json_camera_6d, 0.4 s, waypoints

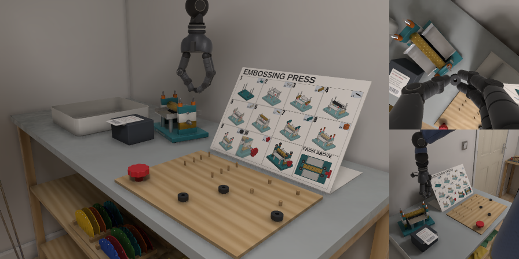R 6 -153 1145, -1 96 29, 96 9 -28, 13, tips 0 -19 176, 15 16 178, -15 17 178. Base. Camera 389, 0 -96 -29
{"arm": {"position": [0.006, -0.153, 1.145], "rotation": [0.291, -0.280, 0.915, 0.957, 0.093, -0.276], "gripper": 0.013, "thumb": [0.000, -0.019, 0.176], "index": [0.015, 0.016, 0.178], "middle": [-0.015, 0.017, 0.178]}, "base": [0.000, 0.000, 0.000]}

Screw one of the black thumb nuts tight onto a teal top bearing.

{"arm": {"position": [0.001, -0.146, 1.161], "rotation": [0.187, -0.291, 0.938, 0.982, 0.060, -0.177], "gripper": 0.000, "thumb": [0.000, -0.013, 0.174], "index": [0.015, 0.012, 0.176], "middle": [-0.015, 0.012, 0.176]}, "base": [0.000, 0.000, 0.000]}
